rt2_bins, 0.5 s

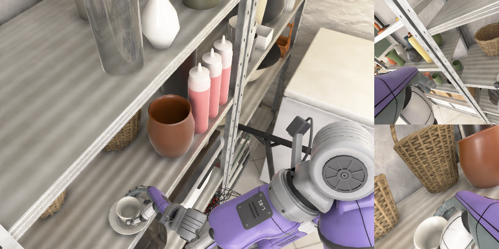R 572 -343 1166, 81 -18 -56, -21 -98 0, 59, tips 15 10 124, 24 86 126, 6 82 125, -10 43 56. L 418 -49 1529, 0 0 -100, -100 0 0, 96, tips 15 12 123, 21 -106 124, 4 -106 125, -13 -107 122. Camera 529 129 2024, -16 -64 -75, -97 26 -1

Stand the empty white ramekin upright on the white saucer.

0 128 128 119 128 128 128 137 128 128 128 128 128 128 128 128 128 128 128 128 128 128 128 128 128 128 0 128 128 128 128 128 128 128 128 128 128 128 128
